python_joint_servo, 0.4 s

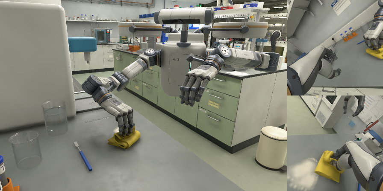R joints 63 26 -28 49 87 -88 -69, 563 -154 41, 6 23 -97, 23 94 24, 3, tips 15 35 125, 22 52 126, 5 53 127, -13 48 122, -28 49 109. L joints 97 45 -86 101 60 -47 42, 567 63 185, 36 -18 -91, -81 42 -40, 36, tips 15 -21 124, 21 -72 125, 4 -73 125, -12 -73 122, -28 -75 110. Torso joints 553. Camera 1181 73 402, -92 -24 -32, -26 97 1
right.servo_j([1.094, 0.459, -0.493, 0.856, 1.511, -1.527, -1.208])
right.gripper.move(0.003)
right.move_thumb(0.015, 0.035, 0.125)
right.move_index(0.022, 0.052, 0.126)
right.move_middle(0.005, 0.053, 0.127)
right.move_ring(-0.013, 0.048, 0.122)
right.move_little(-0.028, 0.049, 0.109)
left.servo_j([1.701, 0.782, -1.499, 1.771, 1.053, -0.824, 0.736])
left.gripper.move(0.036)
left.move_thumb(0.015, -0.021, 0.124)
left.move_index(0.021, -0.072, 0.125)
left.move_middle(0.004, -0.073, 0.125)
left.move_ring(-0.012, -0.073, 0.122)
left.move_little(-0.028, -0.075, 0.110)
torso.move(0.553)

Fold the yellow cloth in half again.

right.servo_j([1.088, 0.436, -0.500, 0.879, 1.498, -1.507, -1.177])
right.gripper.move(0.000)
right.move_thumb(0.019, 0.070, 0.108)
right.move_index(0.019, 0.031, 0.116)
right.move_middle(0.005, 0.041, 0.120)
left.move_middle(0.004, -0.072, 0.125)
left.move_little(-0.028, -0.074, 0.110)
